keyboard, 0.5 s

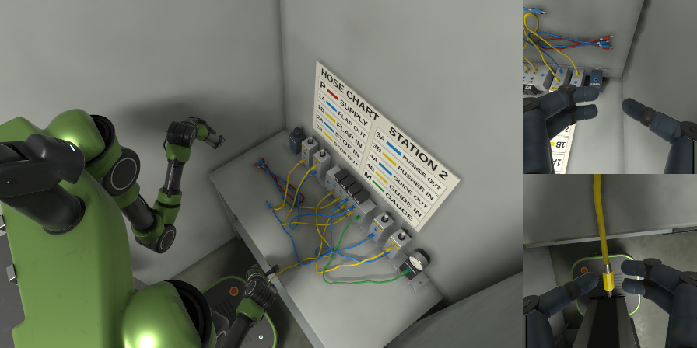R -104 1281 305, 20 97 12, 53 0 -85, 24, tips 0 -21 130, 12 20 131, -12 20 131. L -263 978 782, 48 82 31, -55 0 84, 24, tips 0 21 130, 12 -20 131, -12 -20 131. Base. Camera 1277, -8 85 52, 100 10 0

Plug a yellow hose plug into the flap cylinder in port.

R> d2 f8 w1 x4 thumb 0 2 0 index 0 -3 -1 middle 0 -1 0
